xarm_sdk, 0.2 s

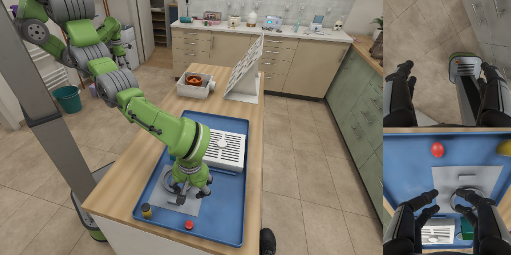R 136 -692 62, 16 12 -98, -58 82 1, 32, tips 18 -24 147, 18 24 147, -18 24 147, -18 -24 146. L 373 266 57, 0 0 -100, 0 -100 0, 126, tips 18 74 147, 18 -74 147, -18 -74 147, -18 74 147. Base. Camera -90 -942 581, 51 58 -64, 76 -65 1
right.set_servo_cartesian([135.6, -691.9, 62.2, 179.4, 11.5, -144.9])
right.set_gripper_position(218)
right.move_thumb(18.2, -24.3, 146.5)
right.move_index(18.4, 24.1, 146.7)
right.move_middle(-18.4, 24.4, 146.8)
right.move_ring(-18.4, -24.4, 146.3)
left.set_servo_cartesian([372.6, 266.4, 57.1, 180.0, 0.0, 0.0])
left.set_gripper_position(850)
left.move_thumb(18.4, 74.0, 146.6)
left.move_index(18.4, -74.1, 146.5)
left.move_middle(-18.4, -74.1, 146.5)
left.move_ring(-18.4, 74.1, 146.5)
base.move(0.0, 0.0, 0.0)

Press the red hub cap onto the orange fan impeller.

right.set_servo_cartesian([100.1, -730.1, 54.1, 180.0, 11.5, -144.8])
right.set_gripper_position(219)
right.move_thumb(18.2, -24.6, 146.0)
right.move_index(18.4, 24.5, 145.9)
right.move_middle(-18.4, 24.9, 146.3)
right.move_ring(-18.4, -24.7, 146.3)
left.set_servo_cartesian([372.7, 266.8, 56.5, 180.0, 0.0, 0.0])
base.move(0.0, -0.1, 0.0)
